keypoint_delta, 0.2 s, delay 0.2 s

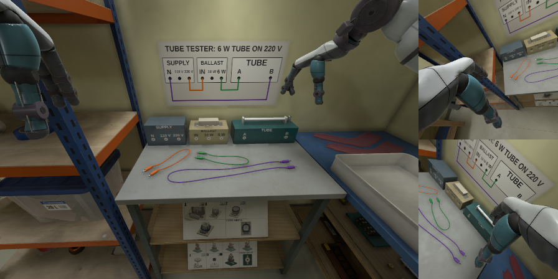R 328 151 569, 0 100 0, -42 0 91, 110, tips 21 -14 152, 27 130 153, 6 104 151. L -258 91 250, 0 100 0, 42 0 -91, 119, tips 21 14 152, 30 -130 154, 6 -130 154. Base. Head -25 31. Camera 452, 0 51 86, 100 0 0

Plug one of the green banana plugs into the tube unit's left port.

R500500500489500524511500477t500500500i495500499m503451447 L500500500
